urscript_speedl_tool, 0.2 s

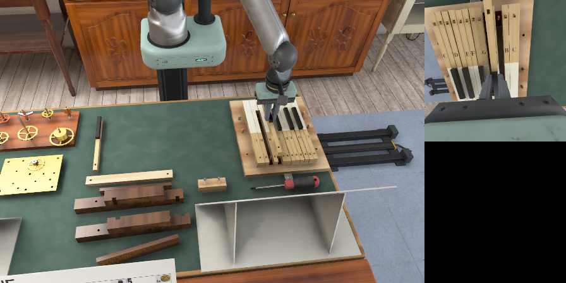R 200 794 778, 0 100 -2, -99 0 -11, 11. Base. Camera 891, 2 76 65, 100 -2 0

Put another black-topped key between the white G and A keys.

speedl(in_tool([0.002, -0.028, 0.052, 0.00, 0.00, 0.00]), a=5)
rq_move(255)
set_base([0.000, 0.000, 0.00])
